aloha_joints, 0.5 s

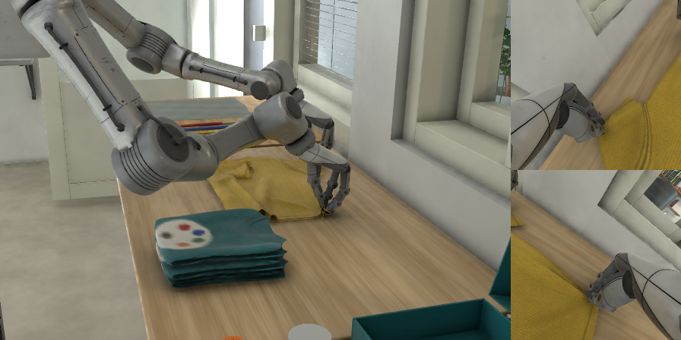R joints 26 25 -46 90 3 -67 60, 657 -163 25, 3 0 -100, 100 -7 3, 0, tips 17 44 134, 26 50 134, 7 56 136, -11 51 132. L joints 41 27 -50 70 38 -42 16, 754 143 28, 4 -2 -100, -87 49 -5, 0, tips 17 -41 135, 24 -55 136, 7 -55 136, -11 -51 131. Torso joints 827. Base. Camera 162 -1319 532, 26 91 -33, 96 -27 1
[0.713, 0.465, -0.871, 1.214, 0.672, -0.741, 0.273, 0.00, 0.017, -0.041, 0.135, 0.024, -0.055, 0.136, 0.007, -0.055, 0.136, -0.011, -0.051, 0.131, 0.446, 0.442, -0.811, 1.567, 0.054, -1.161, 1.039, 0.00, 0.017, 0.044, 0.134, 0.026, 0.050, 0.134, 0.007, 0.056, 0.136, -0.011, 0.051, 0.132, 0.827, 0.000, 0.000, 0.000]

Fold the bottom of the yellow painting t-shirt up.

[0.700, 0.470, -0.860, 1.237, 0.647, -0.737, 0.294, 0.00, 0.020, -0.065, 0.126, 0.022, -0.041, 0.130, 0.006, -0.047, 0.132, -0.011, -0.051, 0.131, 0.473, 0.429, -0.804, 1.521, 0.060, -1.145, 1.034, 0.00, 0.020, 0.064, 0.126, 0.022, 0.041, 0.131, 0.006, 0.047, 0.132, -0.011, 0.051, 0.132, 0.827, 0.000, 0.000, 0.000]
